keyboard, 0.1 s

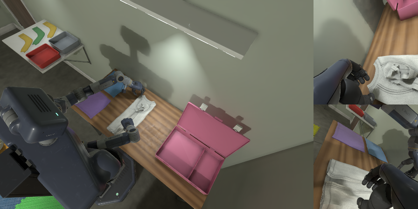R -165 1064 404, -7 99 14, -46 -15 87, 30, tips 15 24 124, 21 70 125, 4 70 125, -12 70 122, -28 71 109. L -89 1061 695, 6 100 -1, -100 6 -7, 30, tips 15 -24 125, 21 -69 126, 4 -70 125, -12 -70 121, -28 -72 109. Base. Camera 1161, 5 87 49, 100 -6 0

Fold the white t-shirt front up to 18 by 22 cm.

R> d8 r1 w3 i1 L> d2 f6 w5 q1
